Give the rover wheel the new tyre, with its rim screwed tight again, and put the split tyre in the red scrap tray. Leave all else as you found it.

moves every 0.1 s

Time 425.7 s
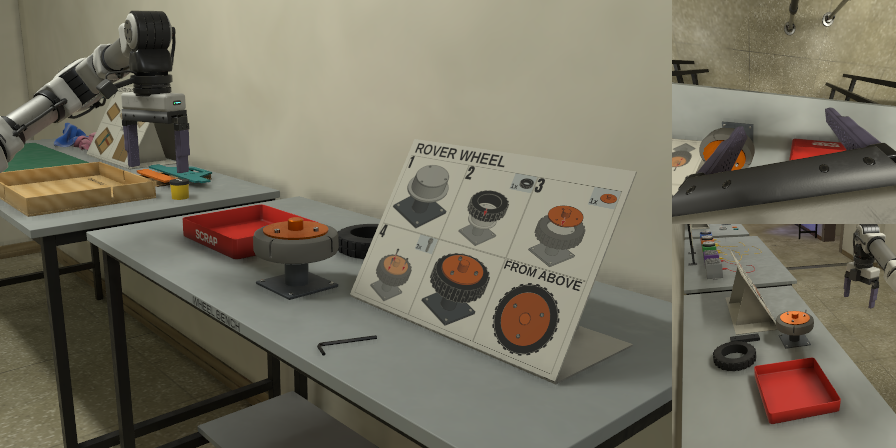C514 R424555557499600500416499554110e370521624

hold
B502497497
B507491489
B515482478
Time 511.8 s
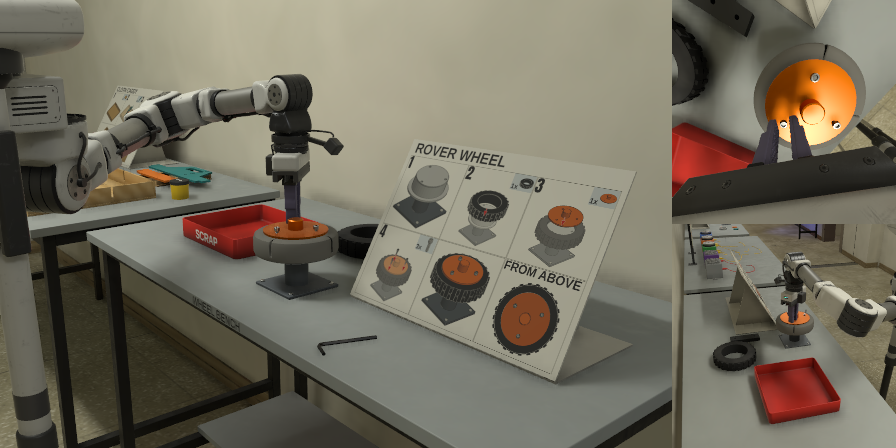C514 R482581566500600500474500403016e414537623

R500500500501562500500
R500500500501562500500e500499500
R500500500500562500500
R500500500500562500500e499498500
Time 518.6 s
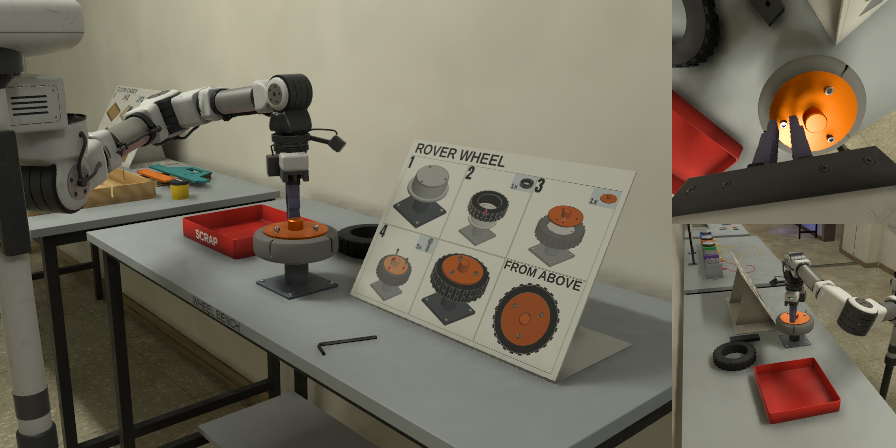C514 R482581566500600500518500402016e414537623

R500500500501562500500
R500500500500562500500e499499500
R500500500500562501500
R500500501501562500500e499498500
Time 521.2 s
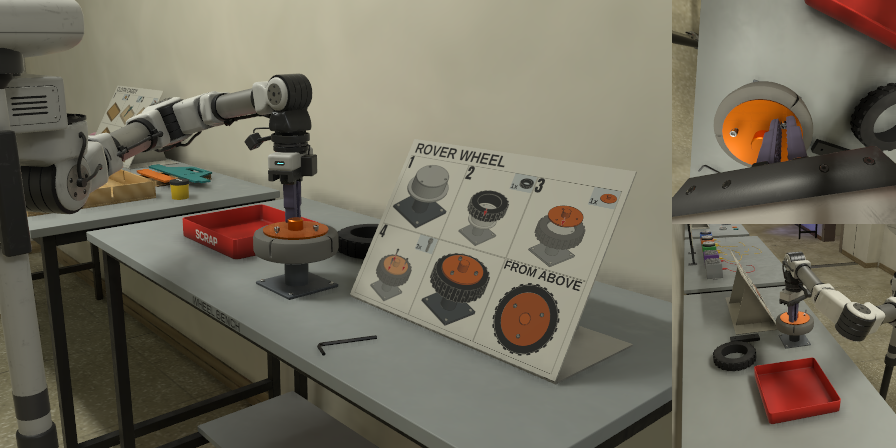C514 R482581566500600500531500595009e415541623

hold
R500500500500491500500
R500500500500468500500
R500500500500447500500
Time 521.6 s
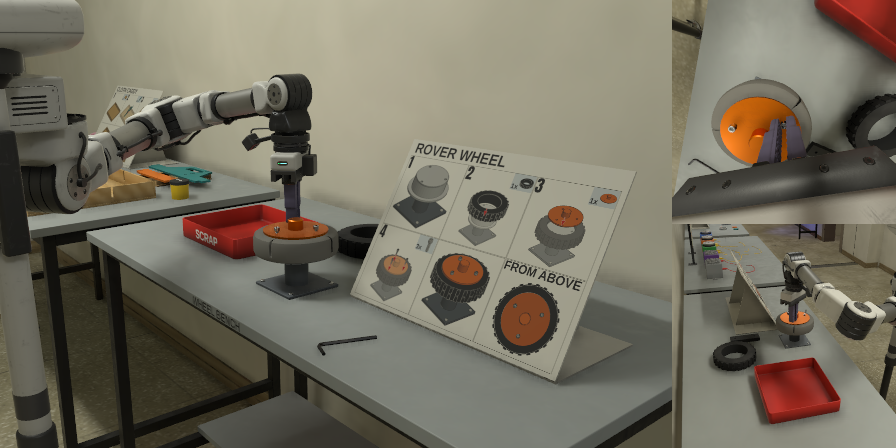C514 R482581566500600500521500598009e414539623

R500500500500439500500
R500500500499438500500
R500500500499438500500
R500500500499438500500
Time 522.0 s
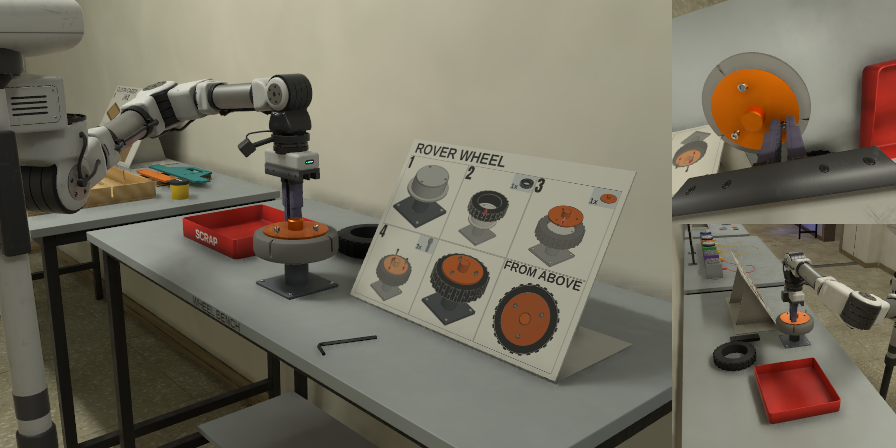C514 R482581566500600500438500579009e412531622

R500500500500438500500e494476494
R500500501500438500500e497489497
R500500501499438500500
R500500501499438500500e499499500
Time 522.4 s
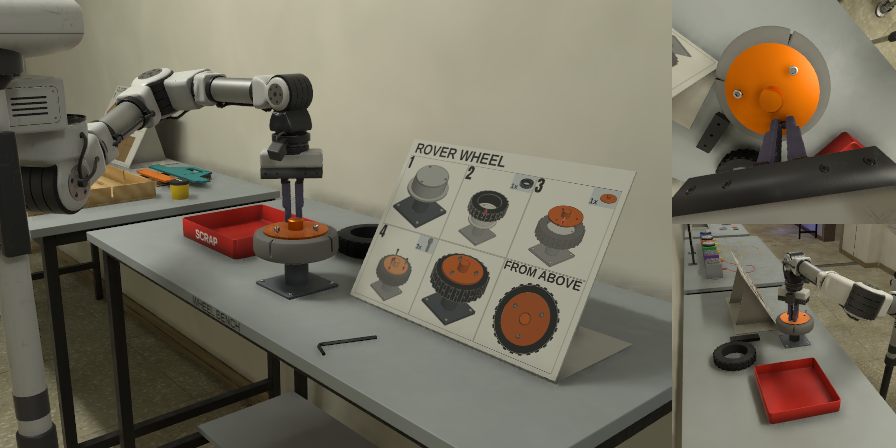C514 R482581566500600500401500490008e410525620

R499500501500438500500e500499500
R499500501500438500500e500502501
R499500501500438500500e500500500
R499500500499438500500e500502501
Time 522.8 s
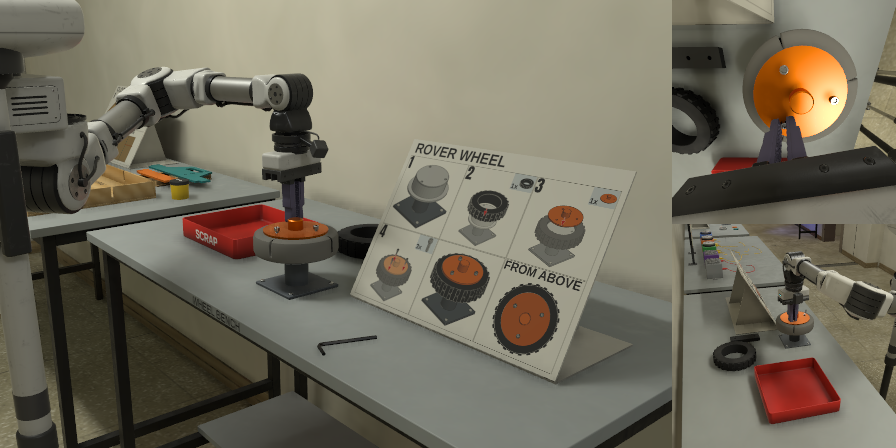C514 R482581566500600500446500416008e410525620

R499500500499438501500e500499500
R498500500499438501500e501502500
R498500500500438501500e500500500
R498500500500438500500e501502500
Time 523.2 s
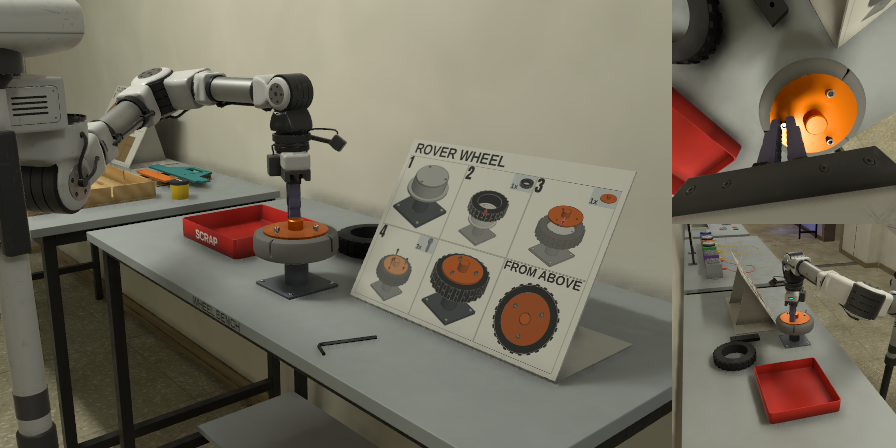C514 R482581566500600500533500405008e410525620

R499500499500438500500e500500500
R499500499499438500500e501502500
R499500499499438500500e500500500
R499500499499439500500e500502501
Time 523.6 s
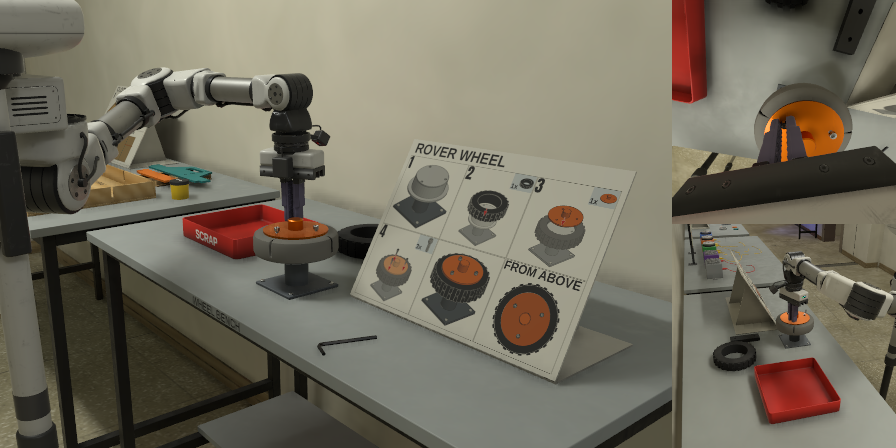C514 R482581566500600501590500457008e410525620

R499500499499439500500e500500500
R499500499499447500500
R500500499499470500500
hold
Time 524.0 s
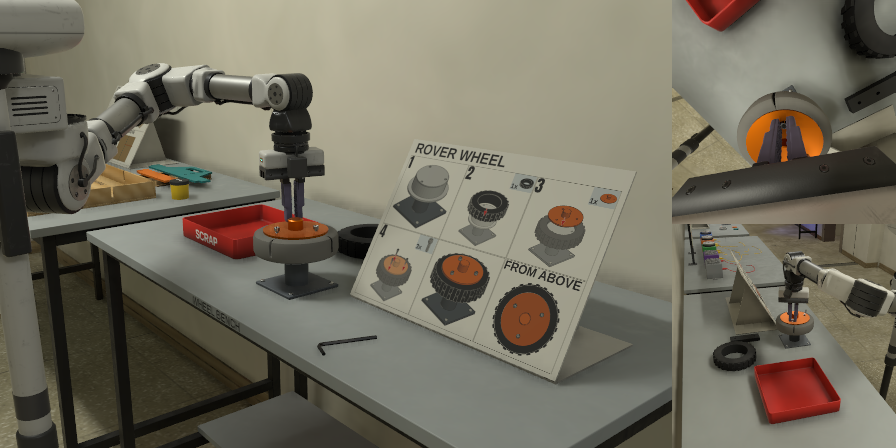C514 R482581566500600501593500536008e410523620

R500500499
hold
R500500499500500500514
R500500499500500500507
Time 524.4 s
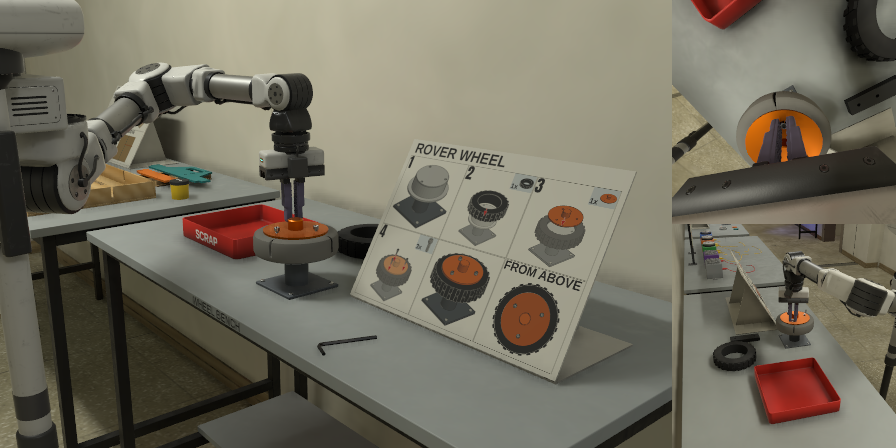C514 R482581566500600501593500537010e410523620

hold
hold
hold
hold
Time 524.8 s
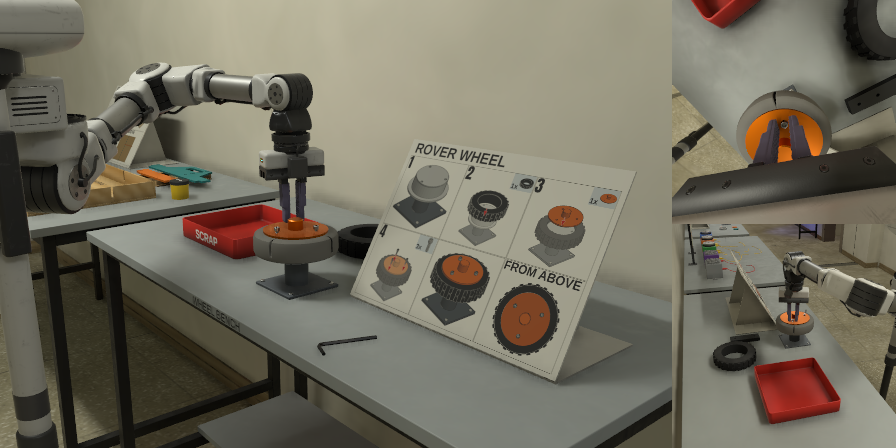C514 R482581566500600500593500536015e410523619

R500500500500509500500
R500500500500530500500
R500500500500548500500e505521506
R500500500500556500500
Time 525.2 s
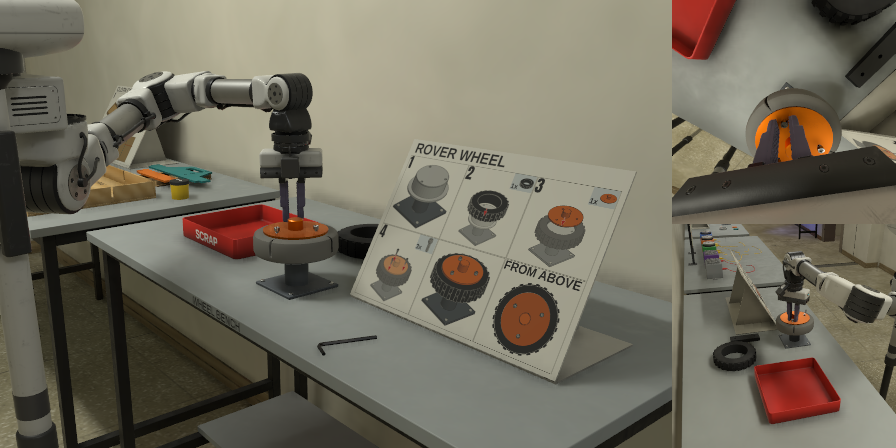C514 R482581566500600500599500489015e411527621

R500500500501557500500
R500500500501557500500
R500500500501558500500e506519503
R500501501501558500500
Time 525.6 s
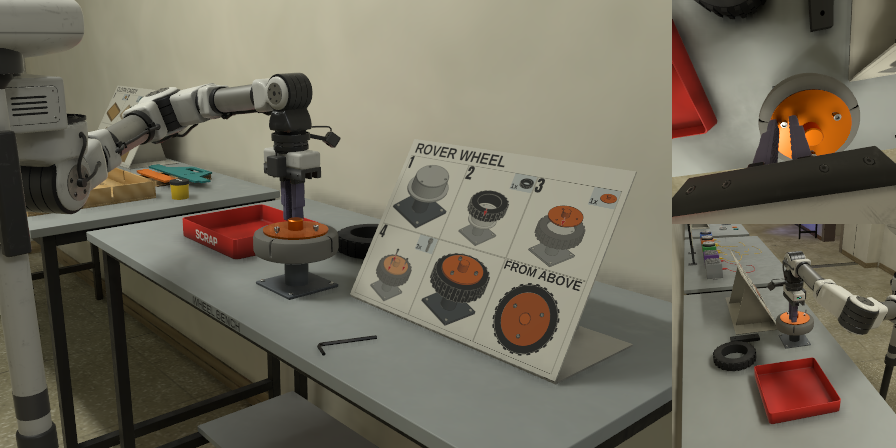C514 R482581566500600500558500419015e413535622

R500501500500557501500e501501500
R500500500500557501500
R500499500501557500500e499498500
R500500500500557499500e499499500
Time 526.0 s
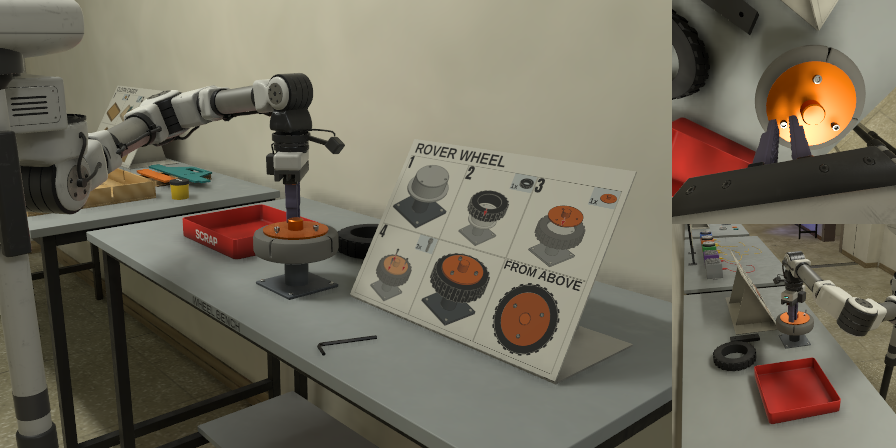C514 R482581566500600500490500401015e414537622

R500500500500557500500
R500500500500558500500e499498500
R500501500501558500500
R500500500501557500500e500500500
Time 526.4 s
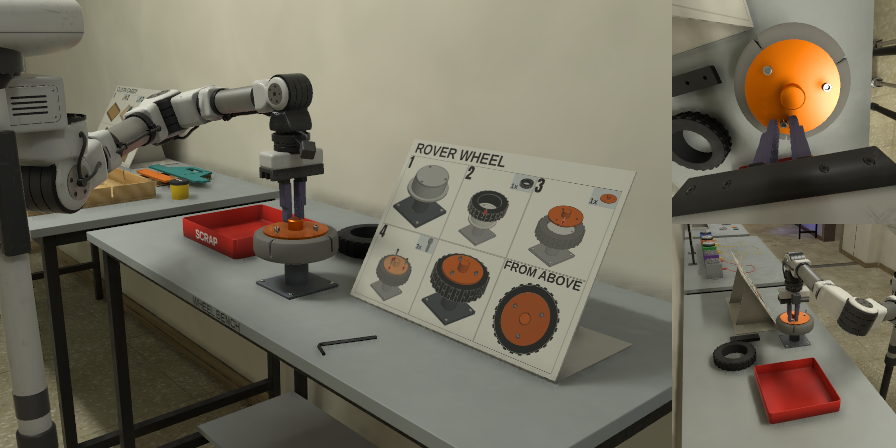C514 R482581566500600500414500449015e414537623

R500500499500557500500e500497499
R500500500500557500500
R500500500501558500500e499498500
R500500500501558500500e500497499
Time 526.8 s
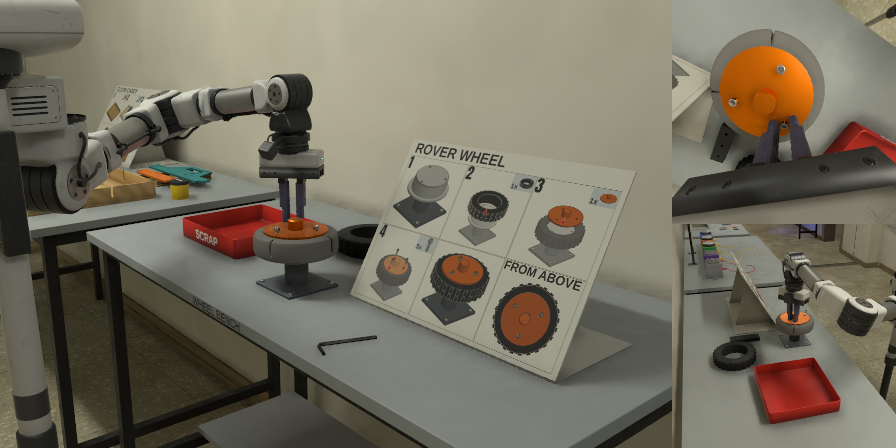C514 R482581566500600500405500530015e414537623

R500500501501557500500
R500500500500557500500e500503501
R500500500500557500500e499498500
R500499500501557500500
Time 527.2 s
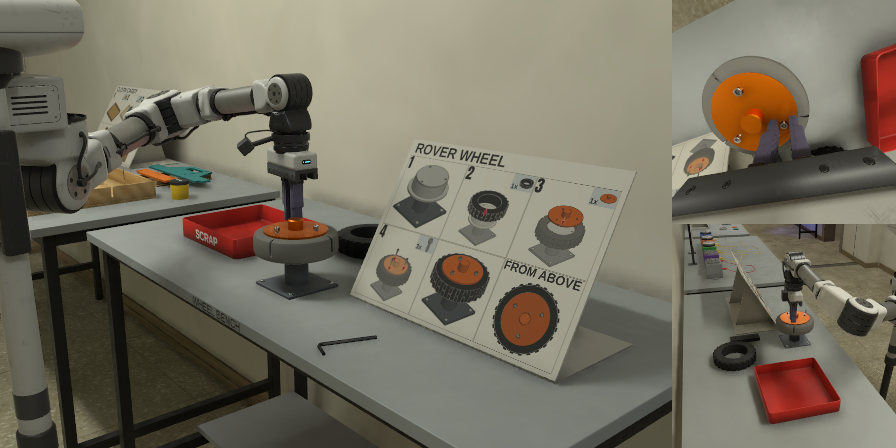C514 R482581566500600500457500590015e413537623

R500500500501549500500e501502500
R500501500500528500500
hold
R500500500500501500500
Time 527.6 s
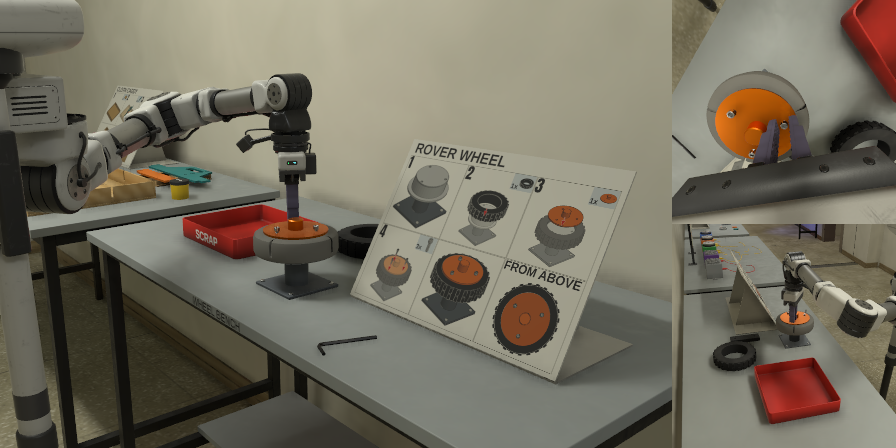C514 R482581566500600500491500600015e414538623

hold
hold
R500500500500500500484
hold
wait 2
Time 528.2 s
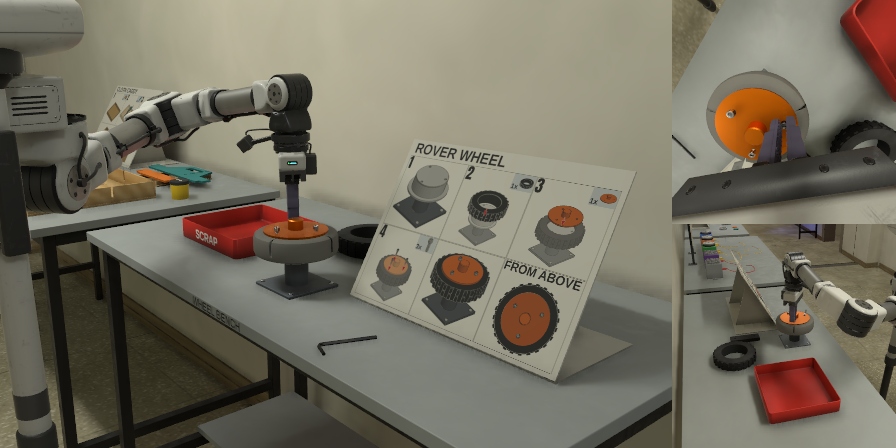C514 R482581566500600500491500600008e414538623

hold
hold
R500500500500491500500
R500500500500469500500
R500500500500451500500
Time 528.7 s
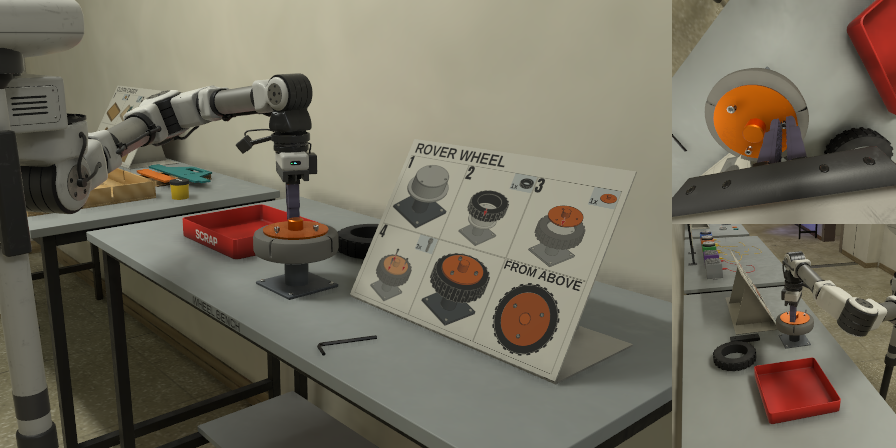C514 R482581566500600500472500596008e413536622

R500500500500443500500e494478496
R500500500499442500500
R500500500499442500500
R500500500499442500500
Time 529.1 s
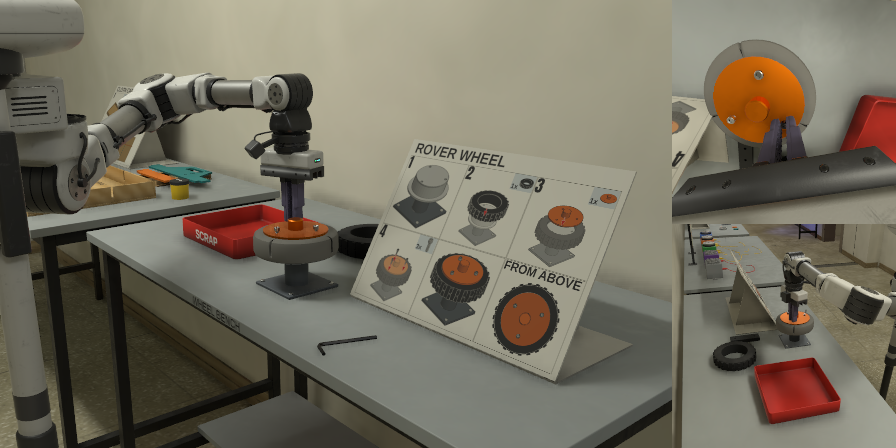C514 R482581566500600500410500544008e411527621

R500500500500441500500e499493498
R500500500500441500500e500497499
R499500500499442500500e500504502
R499500500499442500500e498498500
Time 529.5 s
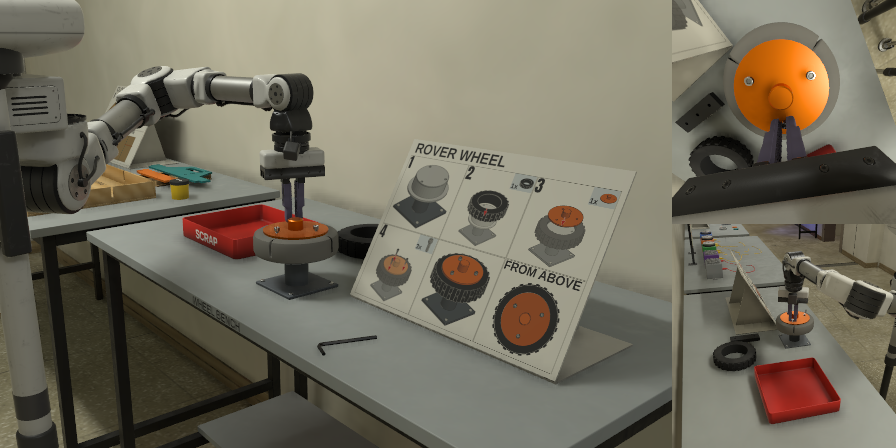C514 R482581566500600500407500462008e411525620

R499500500499442500500e499502501
R499500500500441500500e500500500
R499500500500441500500e501504501
R499500500499442500500e500500500
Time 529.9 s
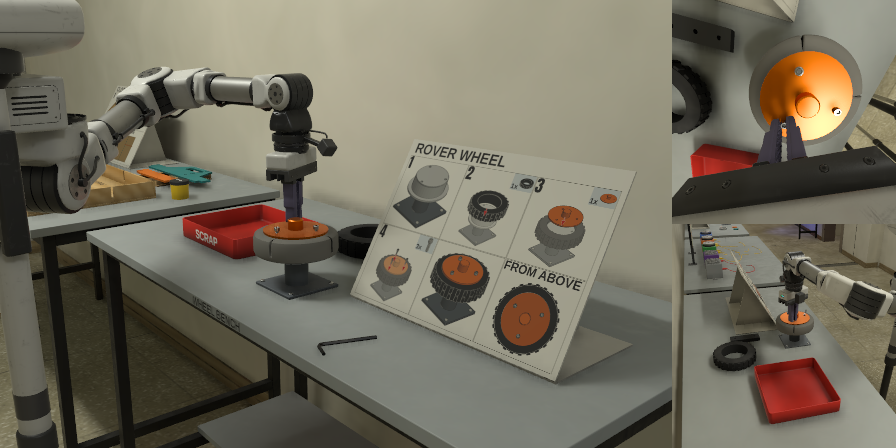C514 R482581566500600500467500405008e410525620

R499500500499442500500e499499500
R499500500499442500500e499499500
R499500500499442501500e499497499
R499500500499442501500e501501500
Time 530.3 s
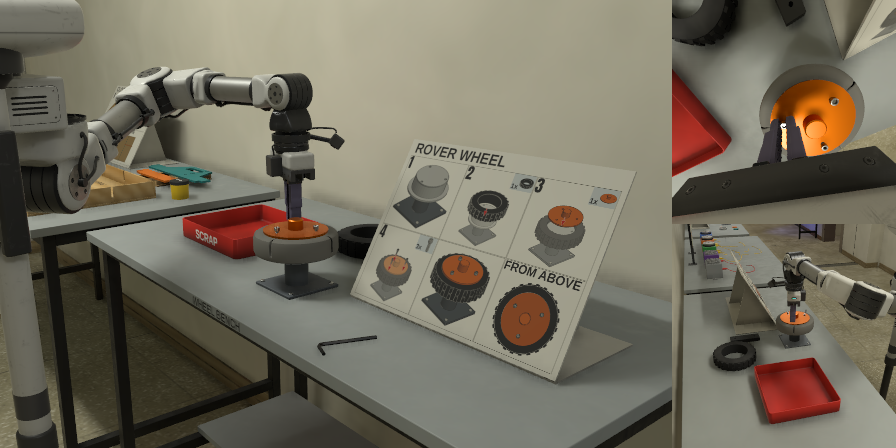C514 R482581566501600500539500408008e410525620

R499500500500441500500e501501500
R499500499500441500500e502504501
R499500499499442500500
R500500500499442500500e501501500
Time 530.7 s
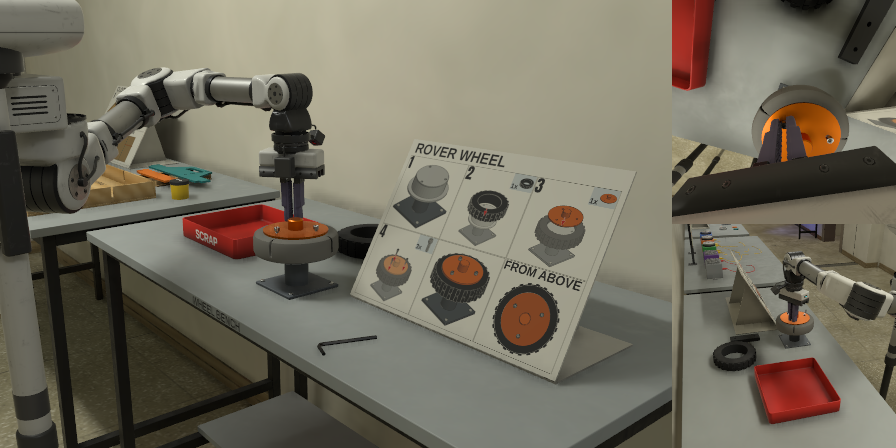C514 R482581566500600500595500469008e410525620

R499500500499442500500e501500499
R500500500499450500500
R500499500500472501500
R500500499500491501500
